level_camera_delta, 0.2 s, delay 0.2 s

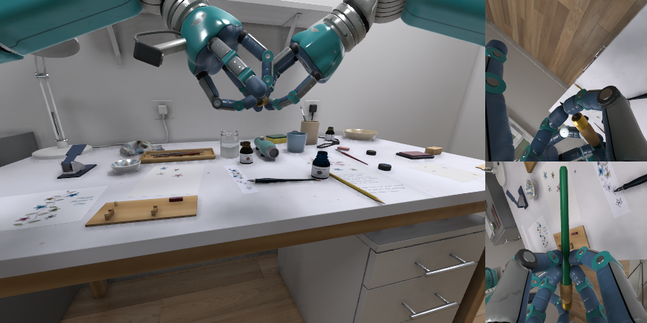R 45 -3 358, -71 68 20, 27 52 -81, 11, tips 0 -12 122, 11 0 123, 0 13 123, -13 0 123. L 22 1 275, 65 74 -16, -76 65 -3, 0, tips 0 6 111, 79 0 120, 0 -6 111, -85 0 118. Base. Head 6 17. Camera 940, 0 29 96, 100 0 0

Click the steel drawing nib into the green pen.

R500500500500500500489t500514491i479503487m499478486r522503486 L501500507500500500501t500496497i500500500m500506496r498500498 B500500500 E500500
